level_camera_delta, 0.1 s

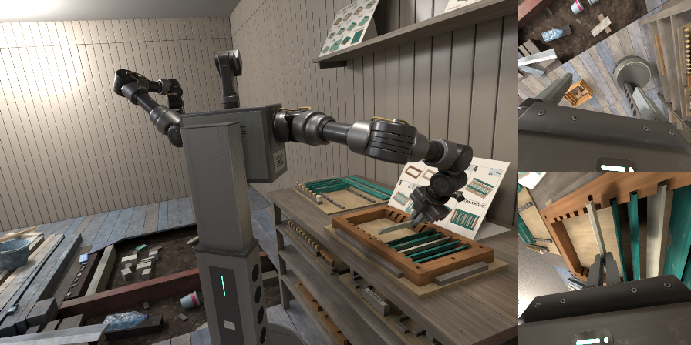R 486 452 933, -18 82 55, 25 58 -78, 7. L -448 162 1597, 0 100 0, 92 0 -40, 110. Base. Camera 560, -3 24 97, 99 11 0

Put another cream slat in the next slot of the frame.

R500507498500500500493 L500500500 B500500500
